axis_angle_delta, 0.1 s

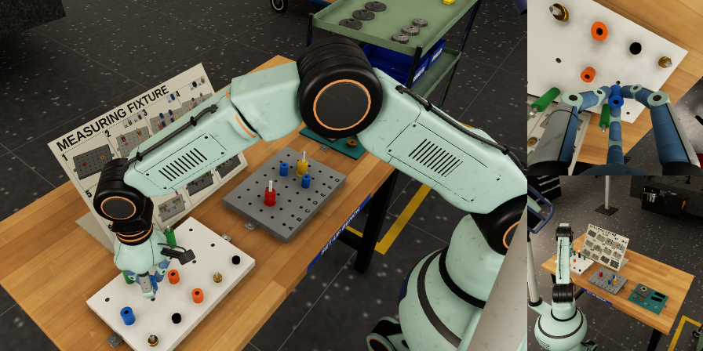R 447 397 918, 1 0 -100, 12 99 0, 16, tips 0 -15 146, 15 9 146, -14 9 146. Base. Camera 4 610 1619, 45 -57 -69, -78 -63 1

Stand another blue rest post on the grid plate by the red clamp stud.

position: 0.3 -3.6 2.2; rotation: 0.19 0.15 -0.97 2.1; gripper: 0.2; thumb: 0.0 0.9 -0.4; index: -1.0 -0.6 -0.5; middle: 1.0 -0.7 -0.6
base: 0.0 0.0 0.0
